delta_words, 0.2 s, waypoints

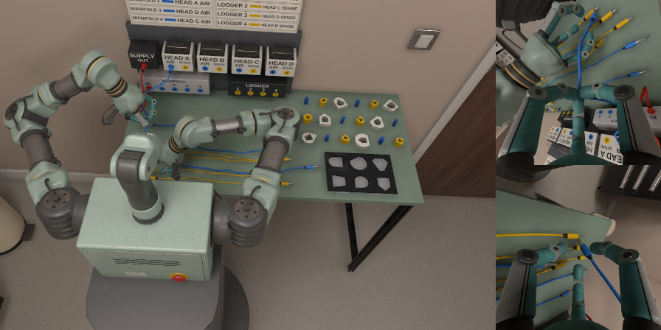R -256 1113 685, -56 83 -2, -80 -55 24, 39, tips 0 -27 146, 24 14 146, -23 13 146. L -259 966 760, 42 91 -2, -90 42 11, 0, tips 0 10 133, 5 -3 133, -6 -3 131. Base. Camera 2035, 4 85 53, 100 -5 0

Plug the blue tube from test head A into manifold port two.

R left 29 down 7 away 5 tipnear 1 cw 1 tipright 1 open 1t500499500i500500500m499501501 L right 0 open 7t500485487i481512480m518510483 B500500500
